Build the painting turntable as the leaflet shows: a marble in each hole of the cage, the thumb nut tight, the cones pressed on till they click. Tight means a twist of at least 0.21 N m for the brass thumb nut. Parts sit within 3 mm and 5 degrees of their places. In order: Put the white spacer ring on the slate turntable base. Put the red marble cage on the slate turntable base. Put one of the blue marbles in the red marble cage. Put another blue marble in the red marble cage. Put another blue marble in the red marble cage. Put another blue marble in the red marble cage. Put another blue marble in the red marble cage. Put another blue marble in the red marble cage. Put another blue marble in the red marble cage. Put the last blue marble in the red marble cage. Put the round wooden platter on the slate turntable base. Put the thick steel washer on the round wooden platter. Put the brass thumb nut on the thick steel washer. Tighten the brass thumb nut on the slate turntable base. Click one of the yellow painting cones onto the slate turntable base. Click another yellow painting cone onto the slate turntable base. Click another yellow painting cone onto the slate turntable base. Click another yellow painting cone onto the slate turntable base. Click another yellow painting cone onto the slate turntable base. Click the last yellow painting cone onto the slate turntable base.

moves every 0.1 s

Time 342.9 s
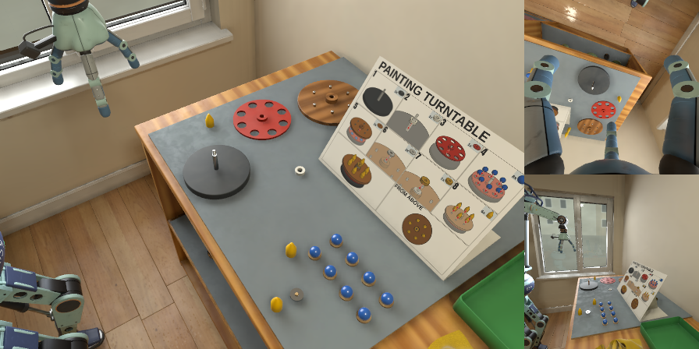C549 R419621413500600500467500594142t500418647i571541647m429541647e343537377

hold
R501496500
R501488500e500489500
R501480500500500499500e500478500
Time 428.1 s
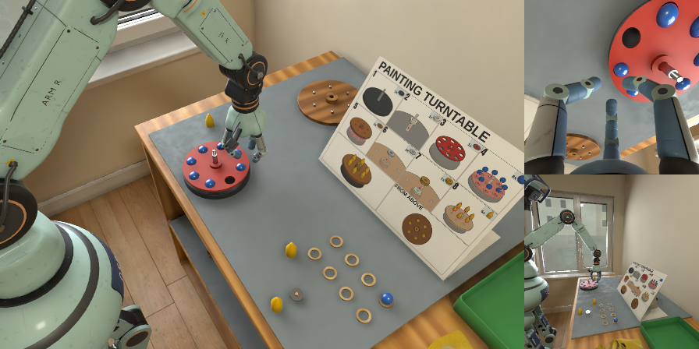C549 R487688429500600501435500576033t500475647i522513647m480512646e446558392

R535498458499510501500m499501500
R534499459499510500500
R533498460500510499500
R532499459500511499500
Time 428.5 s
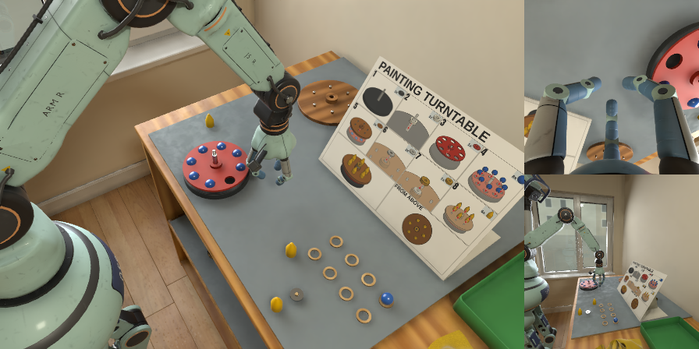C549 R502687410500600501448499585034t500475647i522513647m479513646e454558382

R533500459499511500500
R533499460499511500500
R534498460499512500500t500499500
R534498460500512499500
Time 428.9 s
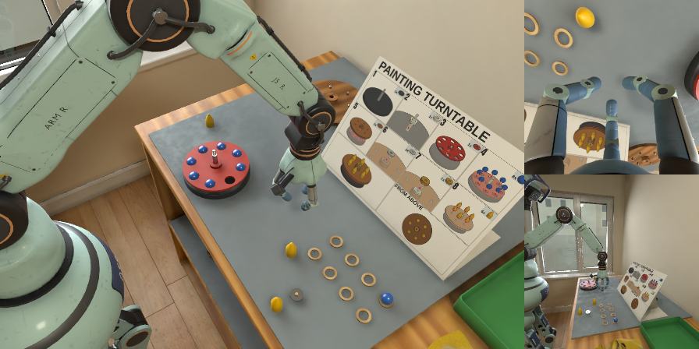C549 R516687392499600500464500593034t500475647i522513647m479513646e461560372

R534500458500512499500
R534500458499511500500
R535499458499511500500
R535500459500511499500
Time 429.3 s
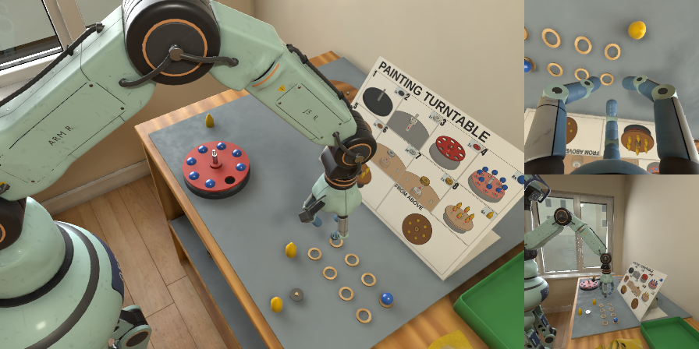C549 R531687373500600500480500598035t500474647i522513647m479513646e468564362

R535501460500511499500
R534502460499510500500
R534502459499510500500
R534503459500509499500
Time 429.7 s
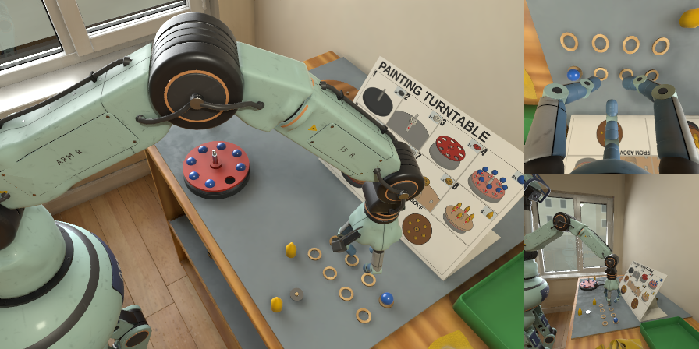C549 R544687357499600500494500600035t500474647i522513647m479513646e475573352

R532505462500508499500
R526509469499507499500
R518511478499505499500
R509508489
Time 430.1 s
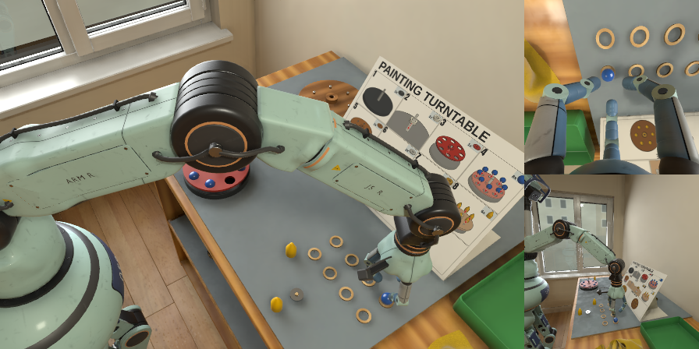C549 R555691343500600500505500600035t500474647i522513647m479513646e480583345

R503503497
hold
R500500500500500500500
hold
hold
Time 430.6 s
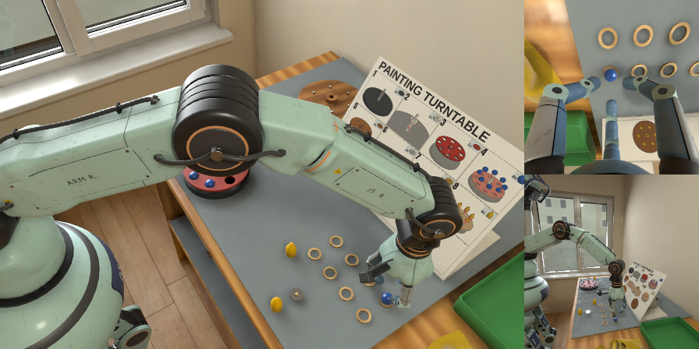C549 R556691343500600500505500600035t500474647i522513647m479513646e481584345

R500509500
R500518500
R500522500
R500519499
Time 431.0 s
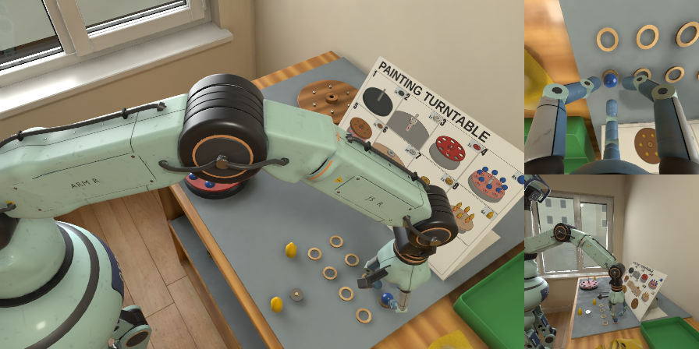C549 R556698343500600500505500600035t500474647i522513647m479513646e482588344

R500516499
R501511499
R501506499
hold
